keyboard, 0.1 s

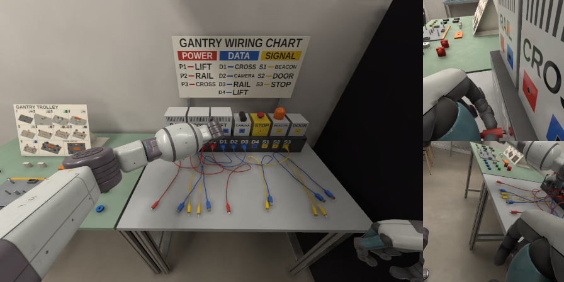R 409 461 101, -13 96 -23, -87 0 50, 12, tips 24 36 133, 26 81 136, 8 54 93. L -119 562 668, -5 90 44, 99 0 11, 0, tips 23 -43 134, 29 -69 136, 9 -56 78. Base. Head 0 37. Camera 606, 0 60 80, 100 0 0

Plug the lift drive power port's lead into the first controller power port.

R> x1
